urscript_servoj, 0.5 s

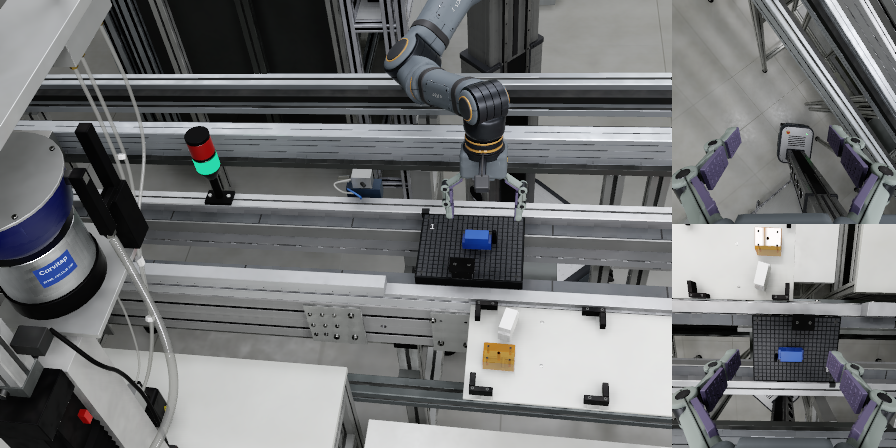R joints 30 65 81 53 -105 -146, 486 -592 145, 15 -15 -98, -71 -71 0, 106. L joints 33 108 123 116 -89 -139, 391 339 337, 34 -7 -94, 14 -98 13, 106. Torso joints 883. Camera 1218 -1228 1261, -60 29 -75, 57 81 -15
servoj([0.5163, 1.1286, 1.4163, 0.9261, -1.8333, -2.5566]) # right
rq_move(1) # right
servoj([0.5809, 1.8903, 2.1456, 2.0244, -1.5546, -2.4226]) # left
rq_move(0) # left
set_torso([0.883])

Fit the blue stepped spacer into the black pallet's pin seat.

servoj([0.5452, 1.1250, 1.4369, 0.8964, -1.8392, -2.5509]) # right
servoj([0.5826, 1.8870, 2.1453, 2.0229, -1.5575, -2.4218]) # left
